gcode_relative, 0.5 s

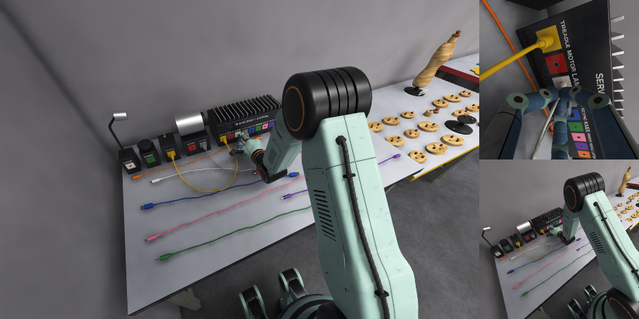R 615 -47 48, 97 5 -24, 20 -71 67, 3, tips 0 -9 146, 7 4 145, -8 7 147. Base. Camera 51 182 593, 62 -24 -74, -37 -93 0

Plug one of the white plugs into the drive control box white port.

G91 G1 X0.7 Y3.3 Z2.6 A0.0 B0.0 C0.0 S0.0
M100 (thumb) 0.0 3.6 -1.6
M100 (index) -1.6 0.6 0.8
M100 (middle) 2.6 -3.3 -1.5
